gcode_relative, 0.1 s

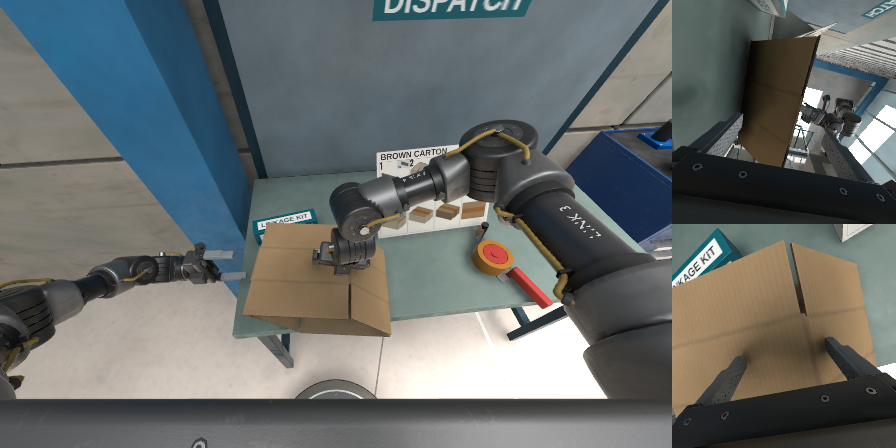R 460 -4 995, 32 13 -94, -5 -99 -16, 110. L 471 284 962, 5 -100 0, 0 0 100, 110. Base. Head 0 52. Camera 126 0 1588, 62 0 -78, 0 -100 0

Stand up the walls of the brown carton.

T1 G91 G1 X-0.1 Y-1.5 Z1.4 A0.0 B0.0 C0.0 S109.5
